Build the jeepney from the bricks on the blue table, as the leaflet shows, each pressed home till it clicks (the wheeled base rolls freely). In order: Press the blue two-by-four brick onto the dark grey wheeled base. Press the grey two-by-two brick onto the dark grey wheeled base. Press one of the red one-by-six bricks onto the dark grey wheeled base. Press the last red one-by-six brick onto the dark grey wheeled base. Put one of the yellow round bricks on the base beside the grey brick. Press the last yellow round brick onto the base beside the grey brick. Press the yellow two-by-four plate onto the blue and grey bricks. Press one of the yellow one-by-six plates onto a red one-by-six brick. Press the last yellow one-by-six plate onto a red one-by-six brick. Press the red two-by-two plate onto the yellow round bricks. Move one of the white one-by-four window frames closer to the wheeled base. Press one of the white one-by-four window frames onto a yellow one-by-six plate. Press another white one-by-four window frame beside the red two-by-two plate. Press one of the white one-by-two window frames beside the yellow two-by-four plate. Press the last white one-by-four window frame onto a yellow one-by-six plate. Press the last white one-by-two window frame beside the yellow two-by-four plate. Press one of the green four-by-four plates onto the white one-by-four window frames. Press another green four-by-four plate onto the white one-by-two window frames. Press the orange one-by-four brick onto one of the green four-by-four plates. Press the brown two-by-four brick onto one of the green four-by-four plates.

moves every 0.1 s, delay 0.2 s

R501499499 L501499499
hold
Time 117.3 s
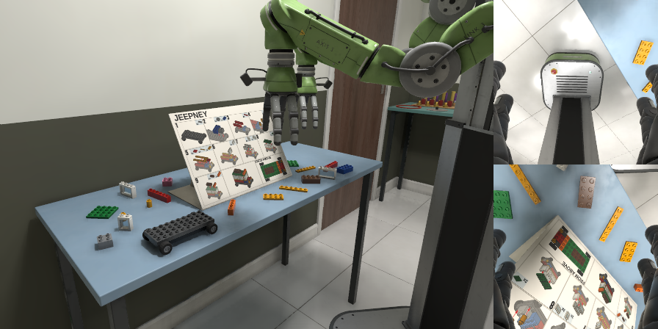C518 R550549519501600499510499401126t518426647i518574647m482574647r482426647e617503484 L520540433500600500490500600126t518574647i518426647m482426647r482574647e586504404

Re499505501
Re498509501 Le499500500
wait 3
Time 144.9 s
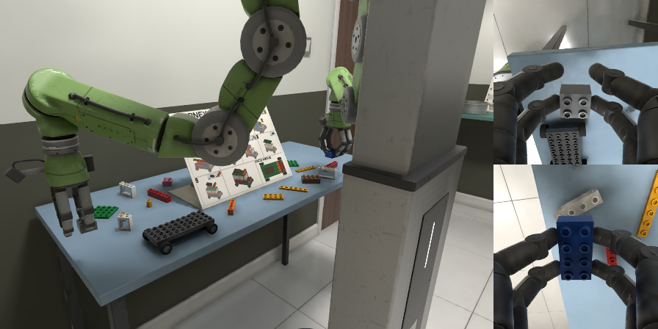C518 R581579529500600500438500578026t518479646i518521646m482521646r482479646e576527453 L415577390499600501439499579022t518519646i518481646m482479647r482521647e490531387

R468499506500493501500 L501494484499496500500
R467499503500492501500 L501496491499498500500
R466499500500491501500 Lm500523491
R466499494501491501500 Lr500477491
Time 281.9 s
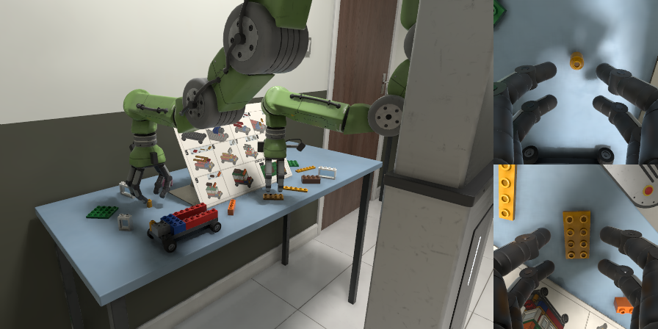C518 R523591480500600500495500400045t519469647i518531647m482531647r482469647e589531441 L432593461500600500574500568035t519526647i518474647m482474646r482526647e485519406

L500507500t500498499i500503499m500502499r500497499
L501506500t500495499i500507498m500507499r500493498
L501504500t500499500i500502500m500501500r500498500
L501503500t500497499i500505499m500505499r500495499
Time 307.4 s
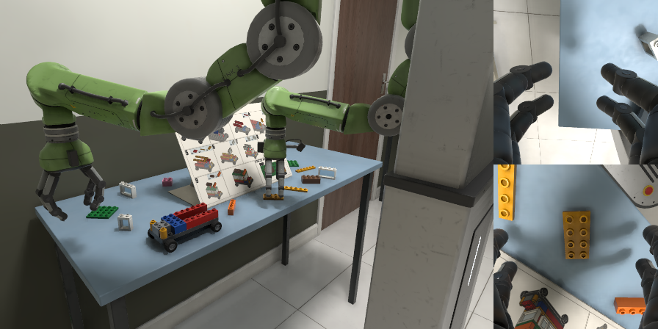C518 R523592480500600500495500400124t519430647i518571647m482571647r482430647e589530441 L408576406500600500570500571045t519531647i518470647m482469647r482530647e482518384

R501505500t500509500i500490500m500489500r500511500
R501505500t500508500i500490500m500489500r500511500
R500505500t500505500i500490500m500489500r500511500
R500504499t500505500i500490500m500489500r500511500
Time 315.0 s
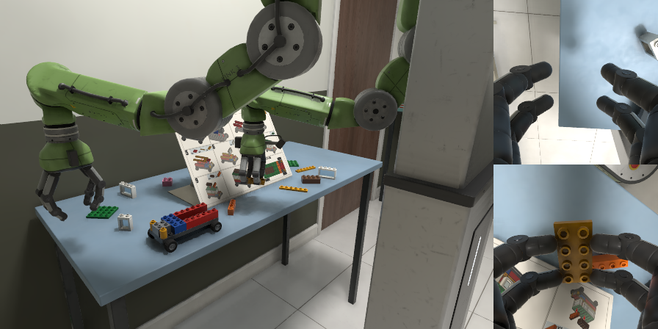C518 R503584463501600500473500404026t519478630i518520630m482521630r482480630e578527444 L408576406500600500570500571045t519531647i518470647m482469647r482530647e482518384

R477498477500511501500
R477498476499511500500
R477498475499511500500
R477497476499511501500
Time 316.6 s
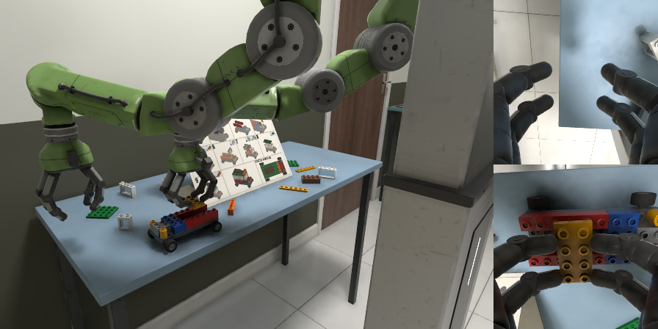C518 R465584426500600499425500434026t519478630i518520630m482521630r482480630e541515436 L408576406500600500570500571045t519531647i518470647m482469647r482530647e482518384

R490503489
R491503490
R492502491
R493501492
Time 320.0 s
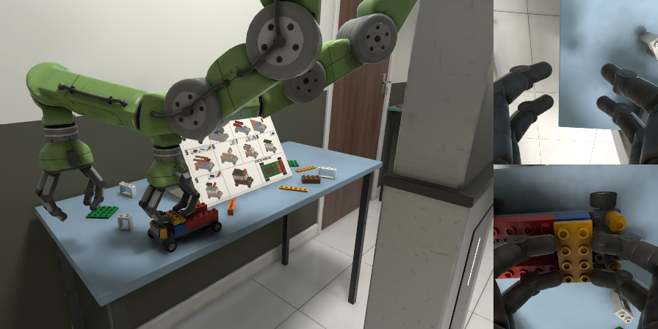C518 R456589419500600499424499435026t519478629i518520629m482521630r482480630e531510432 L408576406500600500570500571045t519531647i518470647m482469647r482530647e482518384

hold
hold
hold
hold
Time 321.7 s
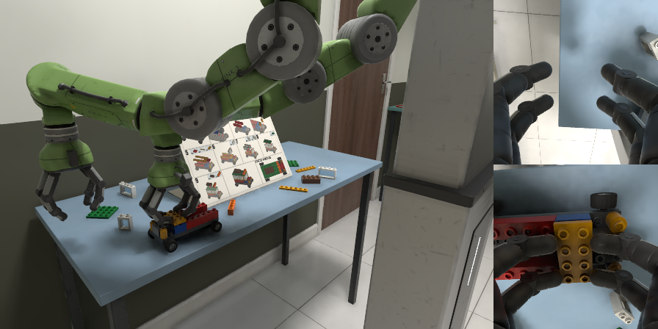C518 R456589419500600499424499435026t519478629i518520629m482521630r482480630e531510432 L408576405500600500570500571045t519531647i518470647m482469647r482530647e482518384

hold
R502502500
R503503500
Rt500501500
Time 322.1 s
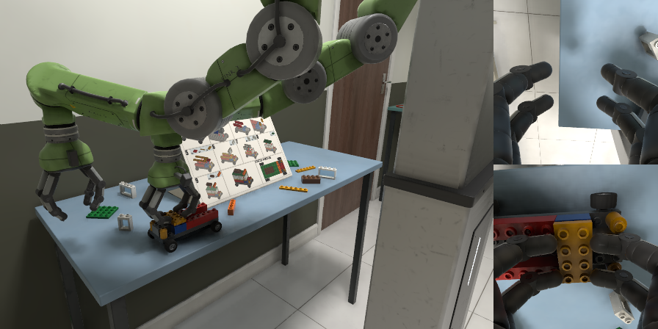C518 R456590419500600498424499435026t519478630i518520629m482521629r482480630e531510432 L408576406500600500570500571045t519531647i518470647m482469647r482530647e482518384

R503504501
R503505500
hold
hold
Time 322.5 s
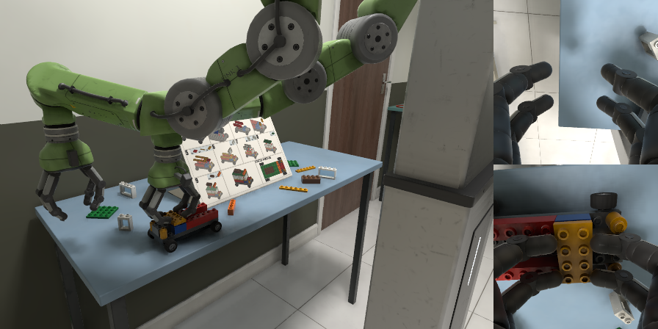C518 R456590419499600498424498435026t519478630i518520629m482521629r482480629e531510432 L408575405500600500570500571045t519531647i518470647m482469647r482530647e482518384

hold
hold
hold
R504505501t500503500i500495499m500493498r500507498
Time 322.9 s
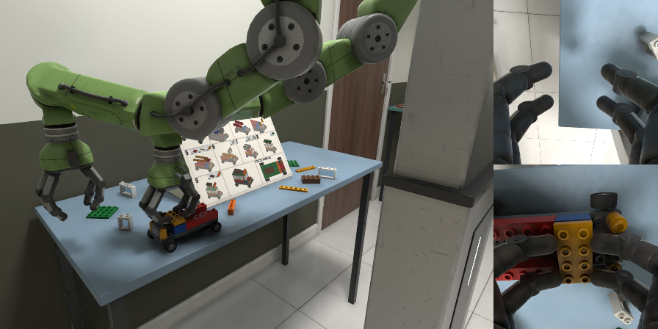C518 R456590419499600498424498435026t519478630i518520629m482521629r482480629e531510432 L408576406500600500570500571045t519531647i518470647m482469647r482530647e482518384

Rt500505498i500491497m500489495r500511495
R505506501
R505507501
R505509501
R505510501
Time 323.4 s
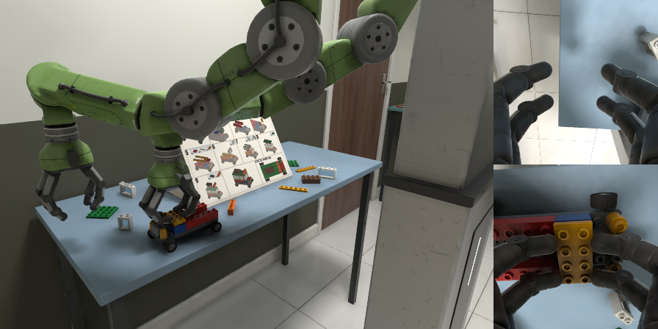C518 R456590419499600498424498435026t519478629i518520629m482521629r482480629e531510432 L408575406500600500570500571045t519531647i518470647m482469647r482530647e482518384

R506511501
R507512501t500506498i500490496m500489496r500511496
R507513501
R507514501
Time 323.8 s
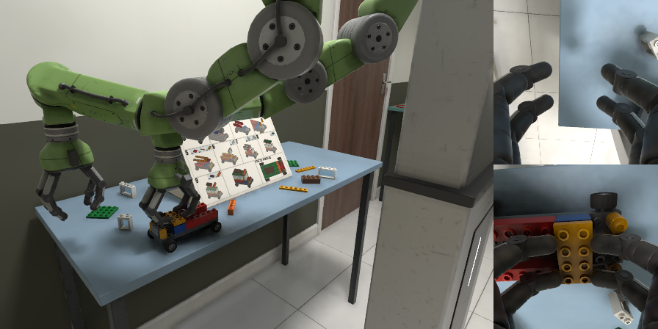C518 R456590419499600498424498435026t519478629i518520629m482521629r482479629e531510432 L408575405500600500570500571045t519531647i518470647m482469647r482530647e482518384

hold
R507512501
hold
hold
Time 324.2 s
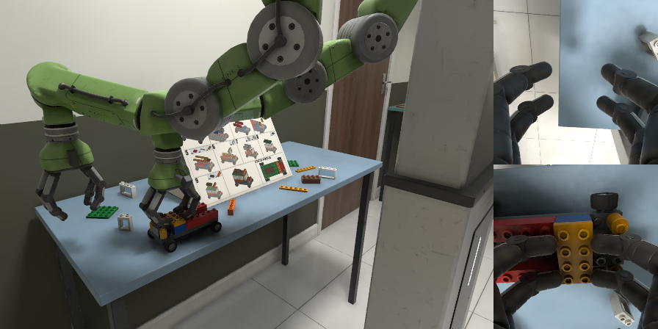C518 R456591419499600499424498435026t519478628i518520628m482521629r482479629e531510432 L408575405500600500570500571045t519531647i518470647m482469647r482530647e482518384

R507513501
hold
R508514502
R508515502
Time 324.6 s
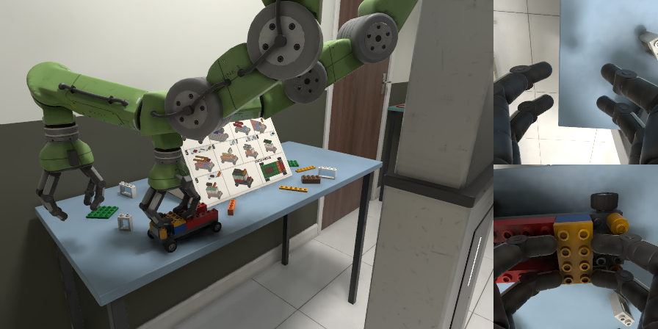C518 R456591419499600499424498435026t519478628i518520628m482521629r482480628e531510432 L408575405500600500570500571045t519531647i518470647m482469647r482530647e482518384

R508516502
R508517501
hold
R509517502
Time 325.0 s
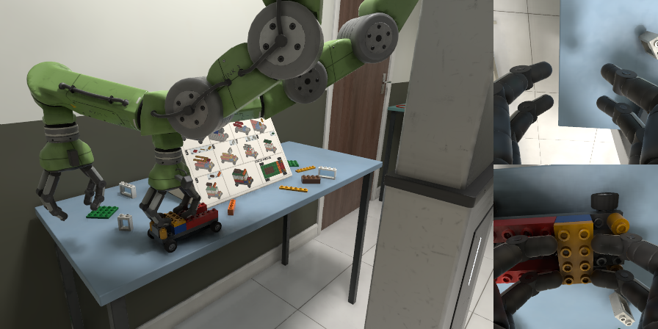C518 R456591419498600499424498435026t519478628i518520628m482521629r482480628e531510432 L408575405500600500570500571045t519531647i518470647m482469647r482530647e482518384

hold
hold
hold
Rt500504500i500491498m500491497r500509498
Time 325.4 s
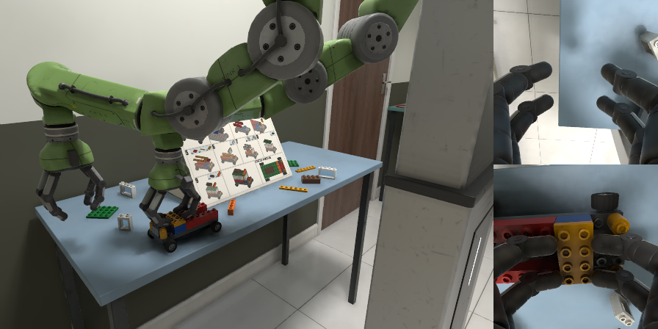C518 R456591419498600499424498435026t519478628i518521628m482521629r482480628e531510432 L408575405500600500570500571045t519531647i518470647m482469647r482530647e482518384

R508516502t500503501i500493499m500492498r500507499
R507514501t500502501i500494499m500493498r500506499
R506512501m500494499r500505500
R506510501i500495500m500495499
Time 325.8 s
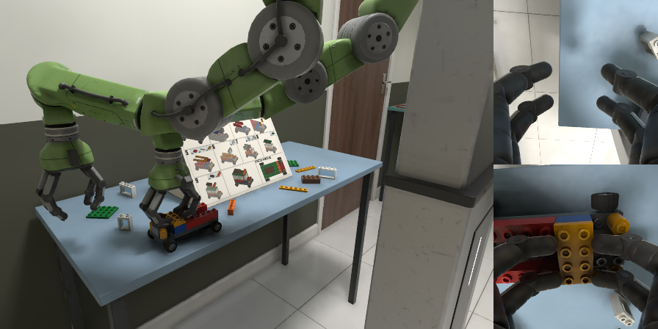C518 R456591419499600499424498435027t519478628i518520628m482521629r482480628e531510432 L408575405500600500570500571045t519531647i518470647m482469647r482530647e482518384

R505508501t500501501i500496500
R504505501r500504500
R503503501m500496499
R502501500
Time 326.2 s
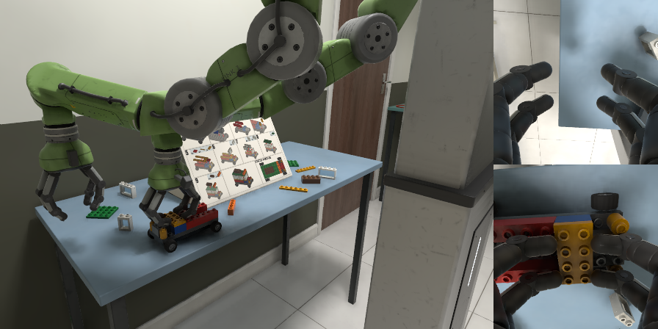C518 R456591419499600499424499435026t519478628i518520629m482521629r482479628e531510432 L408575405500600500570500571045t519531647i518470647m482469647r482530647e482518384

R502499500i500497500
R502498500m500497499
R501497500
R501496500
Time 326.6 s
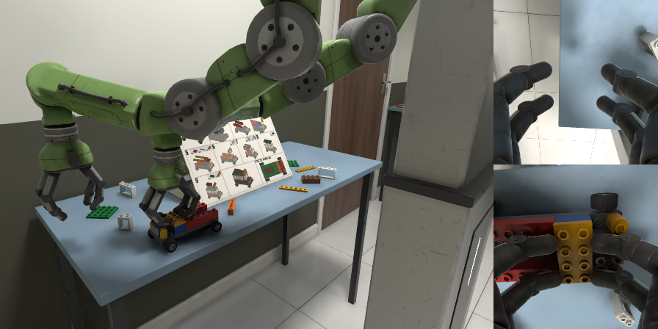C518 R457590419500600499424499435026t519478629i518520629m482521629r482479629e531510432 L408576406501600500570500571045t519531647i518470647m482469647r482530647e482518384

R501495500
Rm500497499
hold
hold
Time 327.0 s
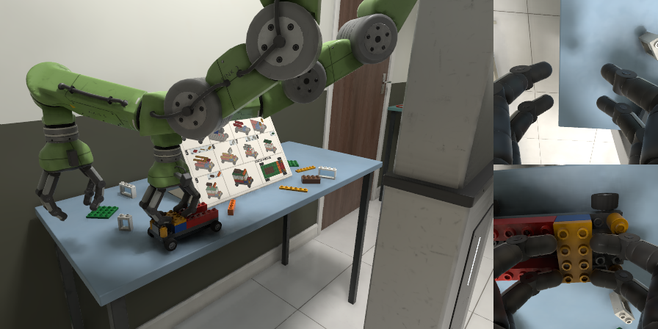C518 R456589419500600499424499435026t519477630i518519630m482521629r482479630e531510432 L408575406500600500570500571045t519531647i518470647m482469647r482530647e482518384

hold
hold
R502498500
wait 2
Rm500498500
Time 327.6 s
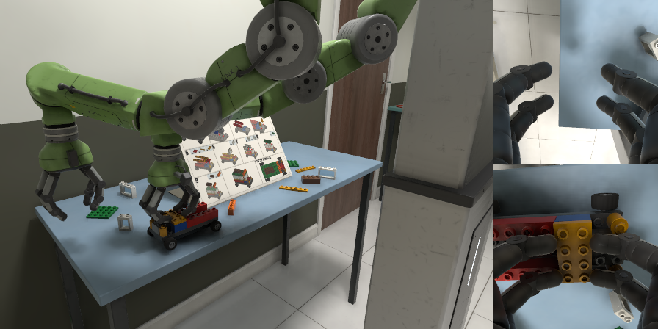C518 R457589419500600499424499435026t519477630i518519630m482521629r482479630e531510432 L408575406500600500570500571045t519531647i518470647m482469647r482530647e482518384

hold
hold
hold
R501500500
hold
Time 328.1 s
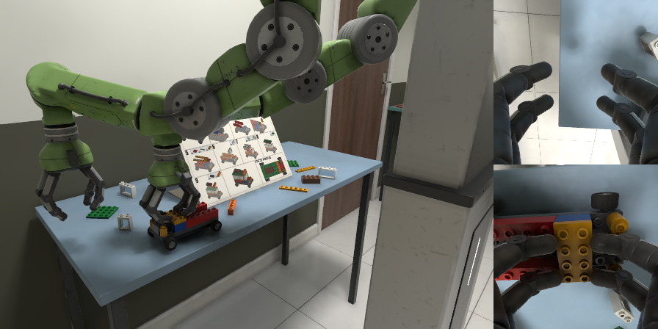C518 R457589419500600499424499435026t519477630i518520630m482521630r482479630e531510432 L408576406500600500570500571045t519531647i518470647m482469647r482530647e482518384

R501500500
R501500500
R502501500
R502501500
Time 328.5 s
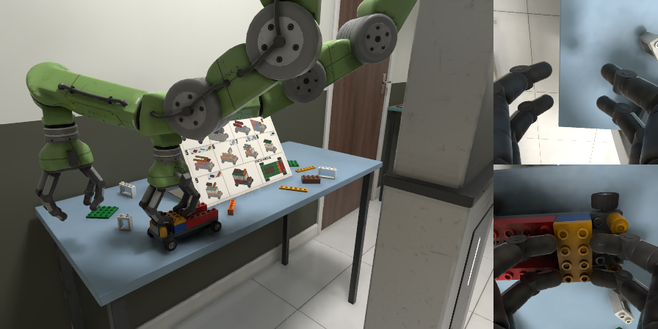C518 R456590419500600499424499435026t519478630i518520630m482521630r482479630e531510432 L408576406500600500570500571045t519531647i518470647m482469647r482530647e482518384

R502501500
hold
R502501500i500498499
Rt500501500i500499500m500499500r500501500
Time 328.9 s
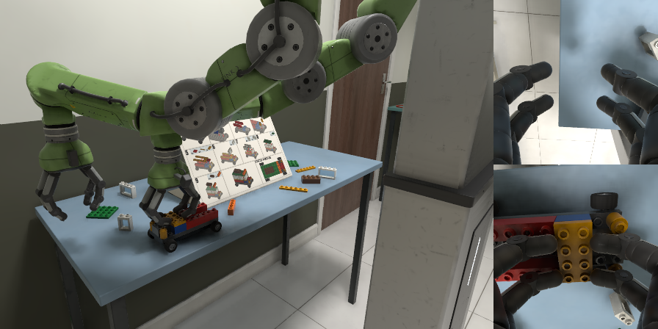C518 R456590419500600499424499435026t519478629i518520630m482521630r482480630e531510432 L408576405500600500570500571045t519531647i518470647m482469647r482530647e482518384

Rt500499500i500501500m500501500r500499500
Rt500498500i500502500r500498500
Rt500497500i500503500m500503500r500497500
Rt500497500i500503500m500503500r500497500
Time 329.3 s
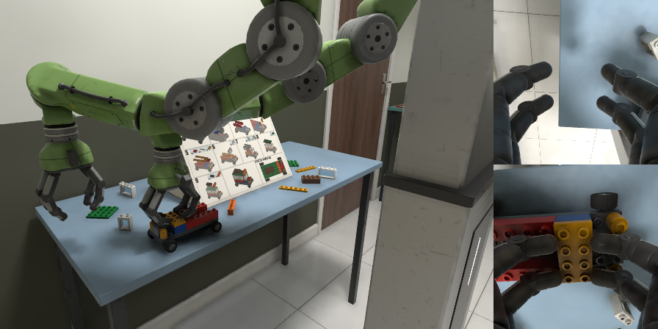C518 R456590419500600499424499435027t519477629i518520630m482521630r482479629e531510432 L408576406500600500570500571045t519531647i518470647m482469647r482530647e482518384

Ri500503500m500503500r500497501
Rr500497501
Ri500503501r500497501
hold
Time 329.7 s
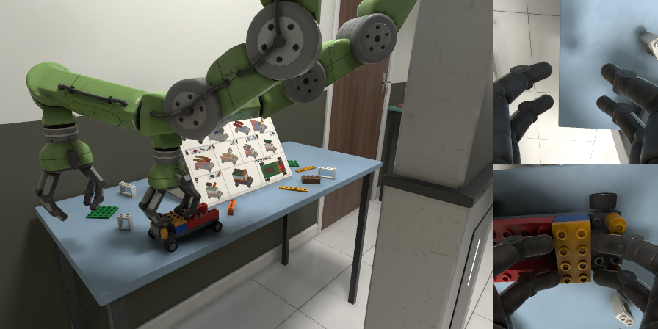C518 R457590419500600499424499435032t519474629i518523629m482524630r482477629e531510432 L408576406500600500570500571045t519531647i518470647m482469647r482530647e482518384

hold
Ri500502501r500498501
hold
hold
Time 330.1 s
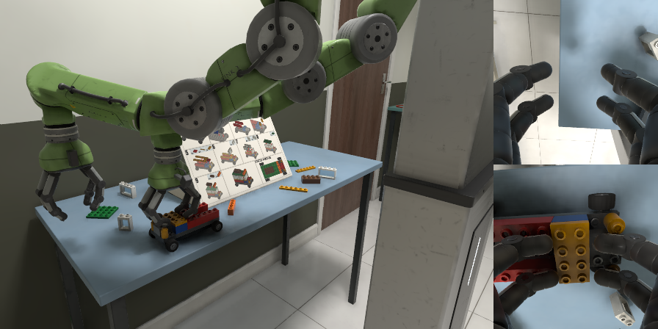C518 R457590419500600499424499435034t519474629i518523629m482525630r482476629e531510432 L408576406500600500570500571045t519531647i518470647m482469647r482530647e482518384

hold
R501499500
hold
R501498500i500502501
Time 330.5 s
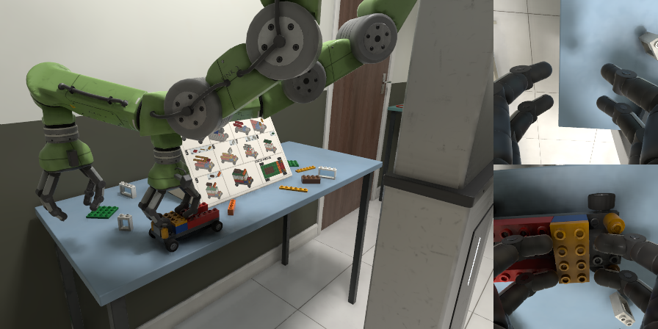C518 R457590419500600499424499435034t519474629i518524630m482525630r482475630e531510432 L408576406500600500570500571045t519531647i518470647m482469647r482530647e482518384

R502497500r500499501
R502496500i500500501
R501496500r500501500
Rt500500501r500501500
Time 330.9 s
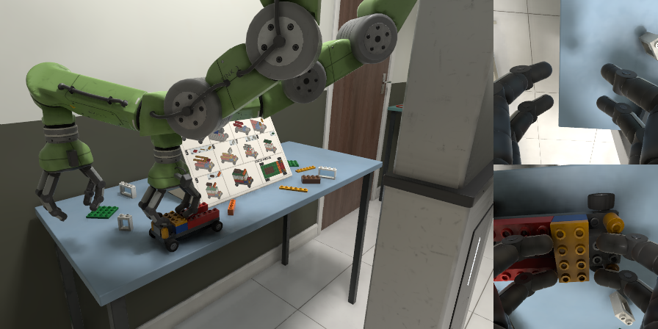C518 R457590419500600499424499435036t519474629i518525631m482525630r482474631e531510432 L408576406500600500570500571045t519531647i518470647m482469647r482530647e482518384

R501498500
Rt500503501i500497499m500498500r500502500
Rt500505500i500495499m500496500r500505500
Rt500505500i500495499m500496500
Rt500504500i500495500m500496500r500505500
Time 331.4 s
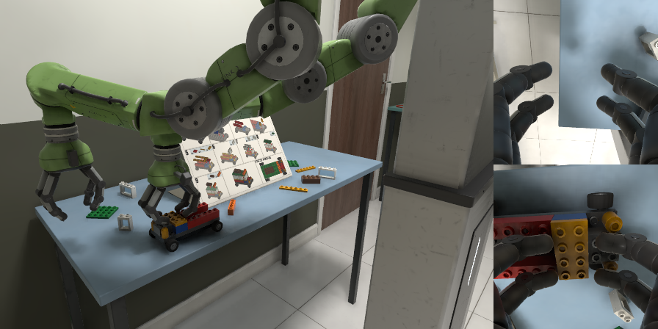C518 R456589419500600499424499435032t519475630i518524631m482524630r482476630e531510432 L408576406500600500570500571045t519531647i518470647m482469647r482530647e482518384

Rm500496500r500504500
Rt500502500
Rt500503500
Rt500501499i500497499m500497499r500503499
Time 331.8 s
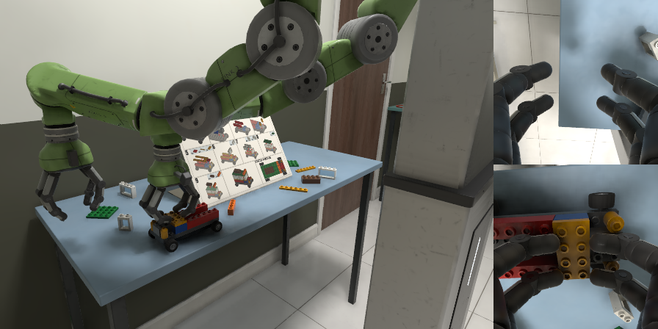C518 R457589419500600499424499435022t519480631i518518630m482519630r482481630e531510432 L408576406500600500570500571045t519531647i518470647m482469647r482530647e482518384

Rt500501500i500499500m500499500r500501500
Ri500498499r500502499
Rt500502499i500496498m500495498r500505498
hold
